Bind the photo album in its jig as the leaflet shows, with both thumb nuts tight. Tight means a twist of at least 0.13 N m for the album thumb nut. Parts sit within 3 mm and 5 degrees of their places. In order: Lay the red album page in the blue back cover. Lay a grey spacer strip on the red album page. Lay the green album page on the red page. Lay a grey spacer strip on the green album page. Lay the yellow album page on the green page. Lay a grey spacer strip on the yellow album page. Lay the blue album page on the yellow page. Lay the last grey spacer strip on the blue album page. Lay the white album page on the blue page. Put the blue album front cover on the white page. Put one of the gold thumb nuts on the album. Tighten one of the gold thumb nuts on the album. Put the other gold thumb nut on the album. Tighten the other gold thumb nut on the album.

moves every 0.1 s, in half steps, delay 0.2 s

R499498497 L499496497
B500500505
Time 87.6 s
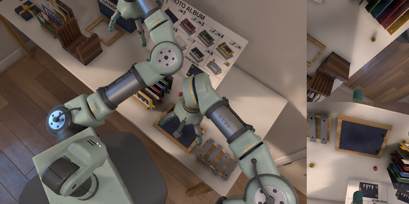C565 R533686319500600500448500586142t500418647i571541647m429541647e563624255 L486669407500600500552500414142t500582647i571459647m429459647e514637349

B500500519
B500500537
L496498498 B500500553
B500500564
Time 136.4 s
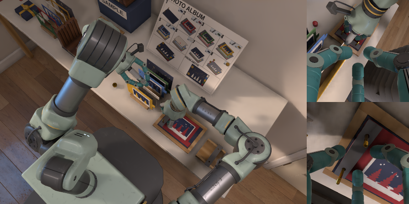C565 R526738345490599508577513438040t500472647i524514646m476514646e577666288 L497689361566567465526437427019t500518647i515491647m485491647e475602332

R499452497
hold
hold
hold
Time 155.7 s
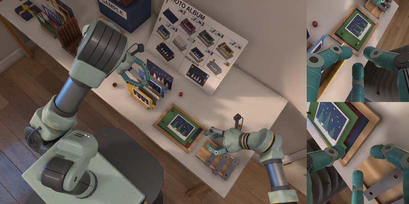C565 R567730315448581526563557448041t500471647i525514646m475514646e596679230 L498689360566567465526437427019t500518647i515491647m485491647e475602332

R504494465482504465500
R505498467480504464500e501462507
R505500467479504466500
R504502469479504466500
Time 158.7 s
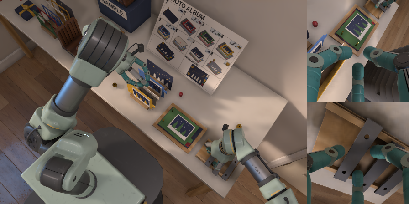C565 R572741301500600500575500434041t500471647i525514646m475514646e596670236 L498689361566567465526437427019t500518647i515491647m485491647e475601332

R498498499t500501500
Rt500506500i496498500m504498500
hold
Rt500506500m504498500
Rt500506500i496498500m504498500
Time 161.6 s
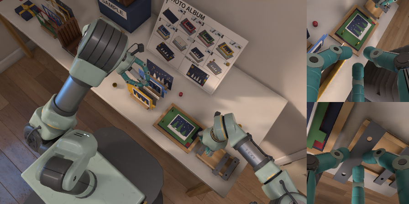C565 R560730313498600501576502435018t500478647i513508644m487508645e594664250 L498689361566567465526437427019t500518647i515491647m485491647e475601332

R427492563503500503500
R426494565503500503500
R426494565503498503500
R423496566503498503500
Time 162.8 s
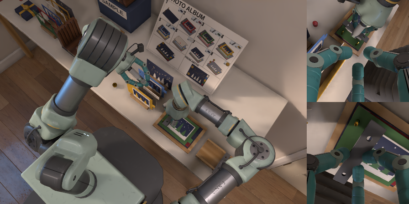C565 R526730343494600505576508436018t500478647i513508644m487508645e577667288 L497689361566567465526437427019t500518647i515491647m485491647e475601332

hold
hold
hold
R500498500502498501500
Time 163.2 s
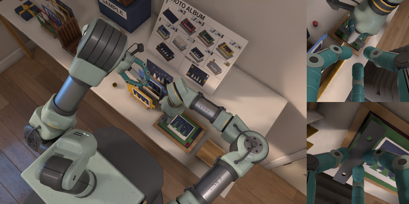C565 R524731345494600506576509436018t500478647i513508644m487508645e576668290 L497689361566567465526437427019t500518647i515491647m485491647e475601332

R502500501503498503500
R503502499507498505500
R503504499508498506500
R503504497508498506500
hold
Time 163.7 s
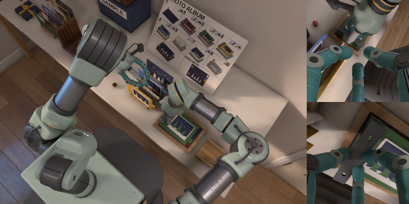C565 R524732345492599508576511436018t500478647i513508644m487508645e577670289 L497689361566567465526437427019t500518647i515491647m485491647e475601332

R501500498503498503500
hold
hold
hold
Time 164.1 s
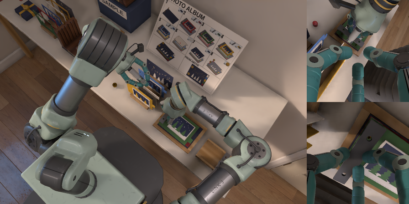C565 R525732345489599511577515438018t500478647i513508644m487508645e578671287 L497689361566567465526437427019t500518647i515491647m485491647e475601332

hold
R499500497501500498500
R499502497501502498500
R499504497
R499506497
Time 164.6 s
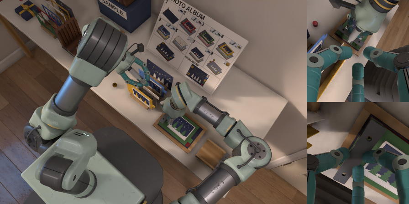C565 R525733345490599511577515438018t500478647i513508644m487508645e578671287 L497689361566567465526437427019t500518647i515491647m485491647e475601332

R499506497
R498508499
R498508499
R498510499
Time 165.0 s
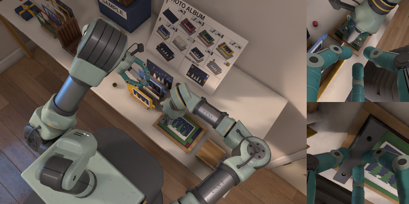C565 R525734345490599511576515437018t500478647i513508644m487508645e578672287 L497689361566567465526437427019t500518647i515491647m485491647e475601332

R498510499
R498510499
R499510497
R499510497
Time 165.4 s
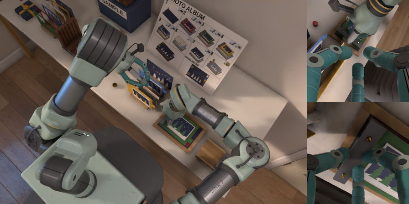C565 R525736345490599511576515437018t500478647i513508644m487508645e578673287 L497689361566567465526437427019t500518647i515491647m485491647e475601332

hold
hold
hold
hold
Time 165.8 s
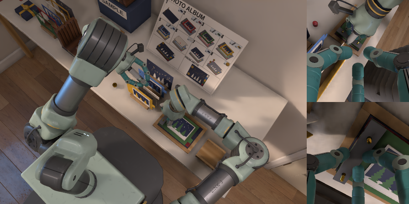C565 R525738345490599511576515437018t500478647i513508644m487508645e578674287 L497689361566567465526437427019t500518647i515491647m485491647e475601332

Rt500507497i500497499m500496499
Rt500500501i499500500m501500500
Rt500498500i501501500m499501500
Rt500498499i503501500m497501500
Rt500497499i505502500m495501500
Rt500495499i509504501m491504501
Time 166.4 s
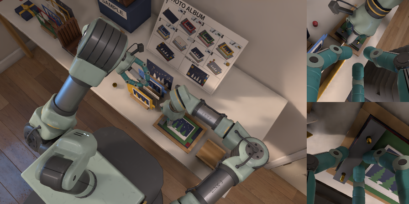C565 R525738345490599511576515437021t500476647i513509644m487510645e578674287 L497689361566567465526437427019t500518647i515491647m485491647e475601332

Ri509504502m491504502
Rt500498500
Rm496502501
hold
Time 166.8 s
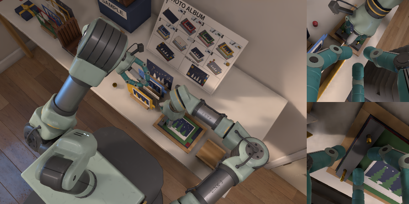C565 R525738345490599511576515437037t500471646i522513646m478513646e578674287 L497689361566567465526437427019t500518647i515491647m485491647e475601332

R498492499
R498480499i501500500m499500500
R499466497
R501454498
R502456496
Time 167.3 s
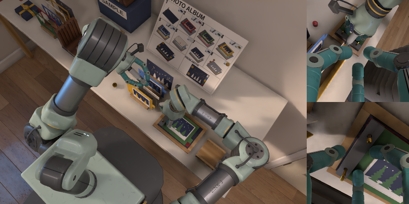C565 R525736345490599511576515437039t500472647i524514646m476514646e578673287 L497689361566567465526437427019t500518647i515491647m485491647e475601332

hold
hold
R498494499
hold
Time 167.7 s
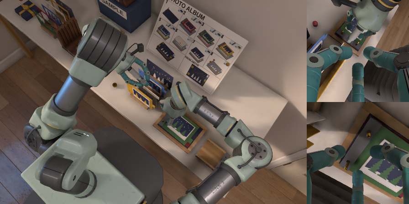C565 R525730345490599511576515437040t500472647i524514646m476514646e578670287 L497689361566567465526437427019t500518647i515491647m485491647e475601332

R498496499
R499496497503498499500
R500486494511490500500t500504499i496498499m504497499
R503476493522480500500t500503500i498499500m502499500
R504470491530474500500t500502499i498499499m502499499
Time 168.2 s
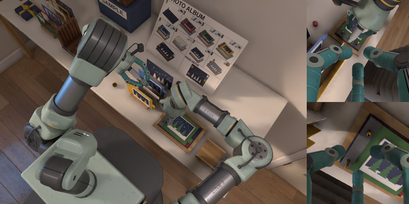C565 R525730345490599512577516439039t500472646i524513646m476514646e579669286 L497689361566567465526437427019t500518647i515491647m485491647e475601332

R502468490535470499500t500505499i494497498m506497498
R502470490535470499500t500504501i497498501m503498501
R499472491535470499500t500503501i498499501m502499501
R499474493535470499500t500503501i499499502m501499502
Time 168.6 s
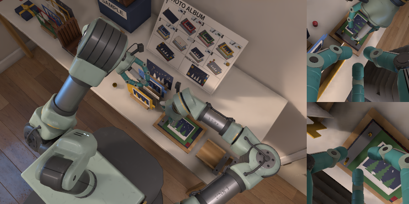C565 R525725344487595528586525455028t500477646i519511645m481511645e583669279 L497689361566567465526437427019t500518647i515491647m485491647e475601332

R497476492535470499500i499499500m501499500
R496478494535470499500t500506498i494496497m507496497
R494480493535468499500t500505500i495498500m505497500
R493482495535468499500t500504500
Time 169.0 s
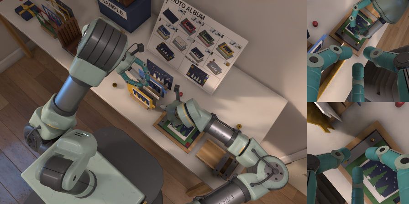C565 R525721344482588543592531475023t500481646i517510646m483510646e588671271 L497689361566567465526437427019t500518647i515491647m485491647e475601332

R493484495534470501500t500502501
R493486497536470502500t500502499i498499499m502499499
R490488498536470502500t500506498i493496497m507496497
R489492500535470499500t500501500i499499500m501500500
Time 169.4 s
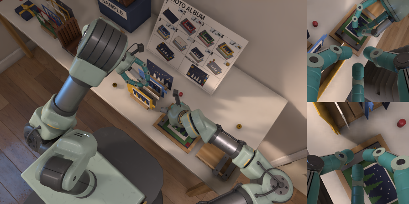C565 R524718343473579555594534498015t500485646i514508646m486508647e591676263 L497689361566567465526437427019t500518647i515491647m485491647e475601332

R487492499535470499500t500499501
R487494501535470499500
R486494503537470500500
R486498503535470499500
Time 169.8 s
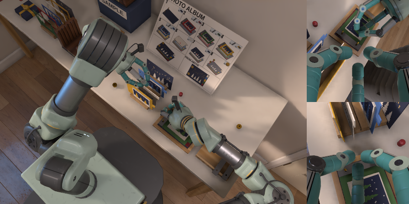C565 R522717344463567564593532521012t500486646i512507646m488507646e592683255 L497689361566567465526437427019t500518647i515491647m485491647e475601332

R485498505535470499500
R485500505535468499500
R482502508535468499500
R482504508535468499500
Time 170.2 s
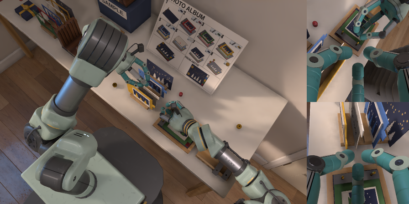C565 R520717345451554569587525542012t500486647i512507646m488507646e593688250 L497689361566567465526437427019t500518647i515491647m485491647e475601332

R481504509535470499500
R480506511537470500500
R479506513537470500500
R481508516535470499500
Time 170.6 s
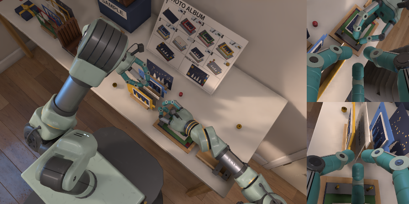C565 R517717346439540568578515561012t500486647i512507646m488507646e592691248 L497689361566567465526437427019t500518647i515491647m485491647e475601332

R480506518535472499500e478576511
R477506519526478500500
R474506515517486501500
R481502509
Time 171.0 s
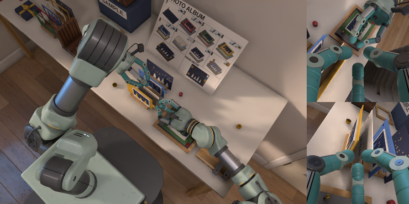C565 R514719349429528564567502574012t500486647i512507646m488507646e590699250 L497689361566567465526437427019t500518647i515491647m485491647e475602332

hold
hold
hold
R496498498
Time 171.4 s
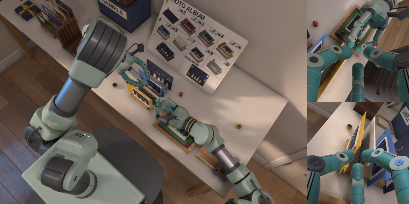C565 R512719350427526563565500576012t500486647i512507646m488507646e589702252 L497689361566567465526437427019t500518647i515491647m485491647e475602331

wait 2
R495498502
R491500505
R490502509
R487502510
R487502510
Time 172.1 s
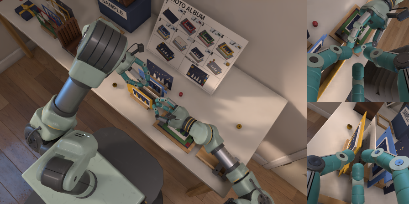C565 R511720351427526563565500576012t500486647i512507646m488507646e588703253 L497689361566567465526437427019t500518647i515491647m485491647e475602332

R485500509
R487500510
R488500508
R488500508
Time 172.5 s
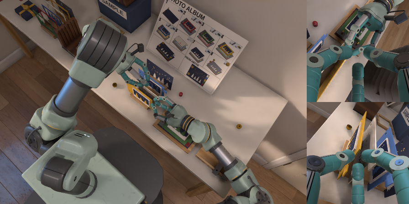C565 R509720353427526563565500576012t500486647i512507646m488507646e588703255 L497689361566567465526437427019t500518647i515491647m485491647e475602332

R487500505
R489500506
R489500506
R489500506
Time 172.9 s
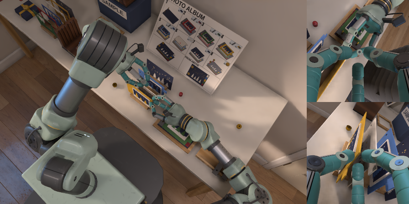C565 R508721354427526563565500576012t500486647i512507646m488507646e587703257 L497689361566567465526437427019t500518647i515491647m485491647e475602332

R489500506
R489500506
hold
R493500501
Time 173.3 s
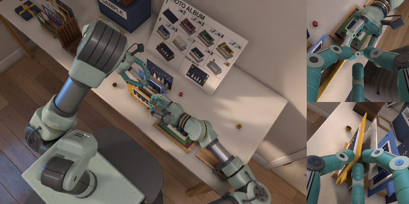C565 R506721355427526563565500576012t500486647i512507646m488507646e587703259 L497689361566567465526437427019t500518647i515491647m485491647e475602332

hold
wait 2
Rt500502500i499499500m501499500
Rt500505500i496498500m504497500
hold
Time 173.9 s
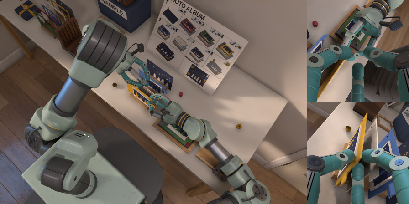C565 R506722356427526563565500576012t500486647i512507646m488507646e586703259 L497689361566567465526437427019t500518647i515491647m485491647e475602332

Rt500503500i496498500m504497500
Rt500499500i500499500m505497500
Rm506496499
Rt500503499i498498499
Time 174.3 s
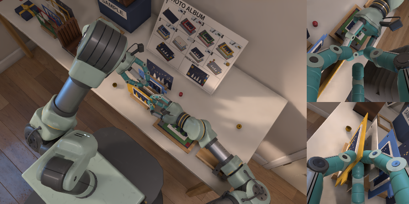C565 R506721356427526563565500576006t500489647i509506647m491506648e586703259 L497689361566567465526437427019t500518647i515491647m485491647e475602332

Rt500508497i492495496m508495495
Rt500509496i491495495m507495494
Rt500509496i491495495m508494494
Rt500509496i491495495m509494494
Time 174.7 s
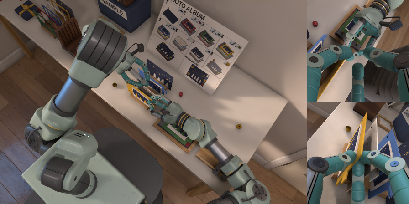C565 R506722356427526563565500576001t500490647i507504646m494504646e586703259 L497689361566567465526437427019t500518647i515491647m485491647e475602332

Rt500510495i490494494m510493493
Rt500510495i489493494m511492492
Rt500511494i488492493m512491491
Rt500512494i488492492m513491491
Rt500513493i487491491m514490490
Ri486491490m515490489
Rt500514492i485490489m516489488
R499496497t500515492i484490489m517489488
R506492492t500516491i483489488m518488487
R512488486i482489487m519488486
R520482478t500517490i481488486m520487485
R521474474t500518489i480488485m520486484
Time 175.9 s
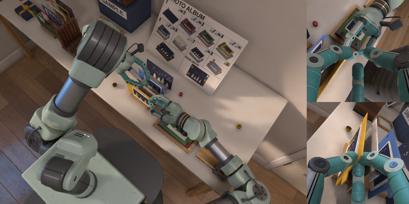C565 R506721355427526563565500576000t500491646i506504645m495504646e587703258 L497689361566567465526437427019t500518647i515491647m485491647e475602332

R521462474i479487484m521486483
R518450477t500519488i478487483m522486482
R519444480t500520488i478486482m523485481
R519440480t500521487i477486481m524485480
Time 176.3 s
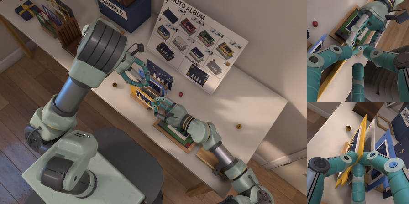C565 R510717351427526563565500576000t500491646i506504645m495504646e589700253 L497689361566567465526437427019t500518647i515491647m485491647e475602332

R526446474i476485480m525484479
R533458468t500522486i475485479m526484478
R544474455t500523485i474484478m526484477
R554486447i474484477m527483476
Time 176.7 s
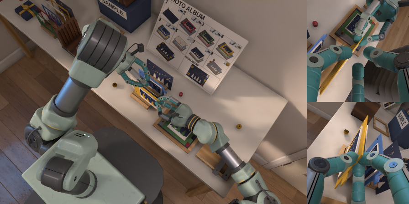C565 R514709348427526563565500576000t500492646i506504645m495504646e592695249 L497689361566567465526437427019t500518647i515491647m485491647e475602332

R567494437t500524484i473484476m528483475
R574496429t500525483i472483475m528482473
R575496427i471483474m529482473e500502405
R571496432t500526482i471482473m530481471
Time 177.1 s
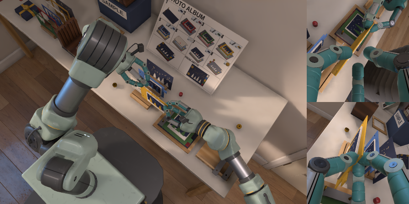C565 R524706339427526563565500576000t500492646i506504645m495504646e593697235 L497689361566567465526437427019t500518647i515491647m485491647e475602332

R564496444t500527481i470482471m530481470
R553498459497500503500m531481469
R543498474487500510500t500528480i469481470m532480468
R533498488477502519500t500528479i468481468m532480467
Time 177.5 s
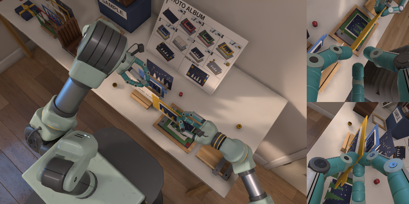C565 R536706329427526563565500576000t500492646i505504645m495504646e592696222 L498689360566567465526437427019t500518647i515491647m485491647e475602332

R528500494469504524500t500529479m533479466
R524500499463504528500t500529478i467480467m533479465
R522504498463504528500
R522504500463504528500
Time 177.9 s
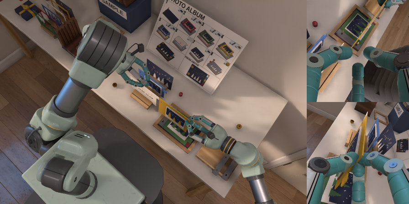C565 R542706326425526561566515574000t500492646i505504645m495504646e592695221 L498689361566567465526437427019t500518647i515491647m485491647e475602332

R522506500463504528500e504490517
R521506502463504528500
R518508503463504528500
R516510502463504528500
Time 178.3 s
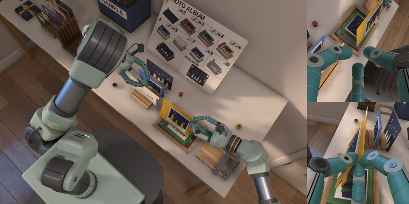C565 R546708326422527557563541566000t500492646i505504645m495504646e593693223 L498689361566567465526437427019t500518647i515491647m485491647e475602332

R516512504463504528500
R516512504463504526500
R513512505463504526500
R510512506463504526500
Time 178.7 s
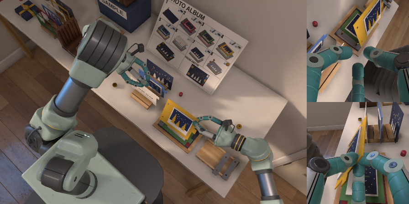C565 R549710327419526553556563554000t500492645i505504645m495504646e593693225 L498689361566567465526437427019t500518647i515491647m485491647e475602332

R510514506465504527500
R510516508468504526500
R510520508469504524500
R508524507469504522500
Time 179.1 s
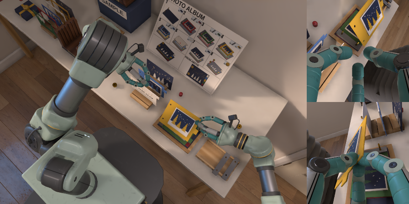C565 R552712328417524550546580538000t500492645i505504645m495504646e593694229 L498689361566567465526437427019t500518647i515491647m485491647e475602332

R508530507469504522500
R508532507469504522500e498508527
R506532507471502523500
R506532507471502523500
